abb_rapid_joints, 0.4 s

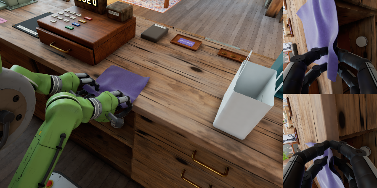R joints -10 -51 30 138 140 76 0, 414 -214 912, 81 -16 -56, -55 11 -83, 0, tips 18 -6 147, 18 5 147, -18 8 149, -18 -7 149. L joints -57 -37 49 109 -5 -93 63, 413 -66 911, 78 -21 -59, -57 15 -81, 1, tips 19 10 146, 18 -7 145, -18 -8 145, -18 8 145. Torso joints 638. Camera 51 -458 1414, 63 32 -71, 51 -86 7
T_ROB_R: MoveAbsJ [-10.0,-51.0,30.1,137.7,139.5,75.7,-0.4], vmax, fine, tool0;
T_ROB_R: g_MoveTo 0.0;
T_ROB_R: Set_thumb [18.4,-5.8,146.8];
T_ROB_R: Set_index [18.4,5.3,147.2];
T_ROB_R: Set_middle [-18.4,8.2,148.7];
T_ROB_R: Set_ring [-18.4,-7.4,148.7];
T_ROB_L: MoveAbsJ [-56.8,-36.5,48.7,109.1,-5.4,-93.0,63.5], vmax, fine, tool0;
T_ROB_L: g_MoveTo 0.7;
T_ROB_L: Set_thumb [18.7,9.8,145.9];
T_ROB_L: Set_index [18.4,-7.0,144.9];
T_ROB_L: Set_middle [-18.4,-7.7,145.5];
T_ROB_L: Set_ring [-18.4,7.9,145.4];
Set_torso [638.1];

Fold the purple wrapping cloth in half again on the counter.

T_ROB_R: MoveAbsJ [-10.5,-51.2,30.6,138.0,138.9,76.6,-0.5], vmax, fine, tool0;
T_ROB_R: g_MoveTo 7.6;
T_ROB_R: Set_thumb [18.4,-11.9,146.4];
T_ROB_R: Set_index [18.4,11.3,147.0];
T_ROB_R: Set_middle [-18.4,12.4,146.6];
T_ROB_R: Set_ring [-18.4,-12.9,145.6];
T_ROB_L: MoveAbsJ [-57.0,-36.6,49.1,109.3,-5.1,-93.7,63.6], vmax, fine, tool0;
T_ROB_L: g_MoveTo 16.3;
T_ROB_L: Set_thumb [18.7,15.5,147.1];
T_ROB_L: Set_index [18.4,-15.8,146.8];
T_ROB_L: Set_middle [-18.4,-15.9,146.6];
T_ROB_L: Set_ring [-18.4,15.0,146.5];
